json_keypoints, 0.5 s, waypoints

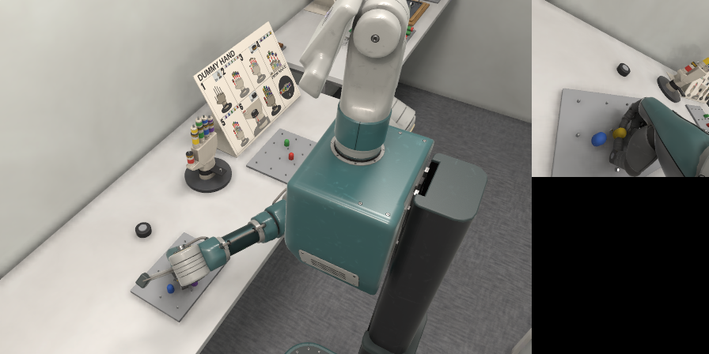R 429 63 773, 0 0 -100, 80 -60 0, 6, tips 17 30 107, 18 60 108, 6 44 74, -10 40 66, -21 39 59. Base. Camera -84 516 1809, 35 -61 -71, -87 -50 0
{"arm": {"points": [428.5, 62.5, 892.9, 418.5, 70.5, 772.8, 439.5, 54.6, 772.9], "thumb": [17.4, 30.4, 106.7], "index": [18.4, 60.0, 108.2], "middle": [6.2, 43.6, 74.0], "ring": [-9.9, 39.9, 65.9], "little": [-21.3, 38.9, 59.2]}, "base": [0.0, 0.0, 0.000]}

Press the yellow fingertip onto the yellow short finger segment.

{"arm": {"points": [428.5, 62.6, 892.8, 421.0, 68.7, 772.8, 436.9, 56.6, 772.8], "thumb": [18.3, 35.1, 104.3], "index": [19.1, 53.8, 104.9], "middle": [6.3, 43.5, 71.0], "ring": [-9.9, 39.9, 62.9], "little": [-20.4, 40.1, 55.9]}, "base": [0.1, -0.1, 0.000]}
